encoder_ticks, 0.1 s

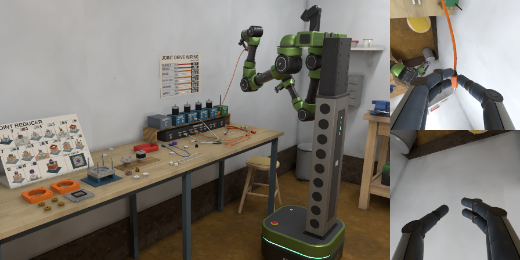R joints 23 3 138 -46 -80 -97, 492 -496 1092, 69 -41 -59, 34 91 -23, 23, tips 0 -20 145, 12 20 146, -12 20 146. L joints -20 61 132 8 -110 -142, 531 -26 1434, 44 -66 -61, 84 7 53, 6, tips 0 11 144, 12 -11 146, -12 -13 147. Torso joints 599. Base. Camera -833 2149 1443, 63 -74 -24, -76 -65 0
2310,2079,3618,1529,1137,939,23,0,-20,145,12,20,146,-12,20,146,1825,2739,3549,2143,801,436,6,0,11,144,12,-11,146,-12,-13,147,599,0,0,2048

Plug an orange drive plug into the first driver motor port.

2310,2079,3618,1529,1136,938,23,0,-21,145,12,20,146,-12,20,146,1824,2745,3549,2138,801,440,0,0,0,139,12,0,142,-12,-1,142,599,0,0,2048
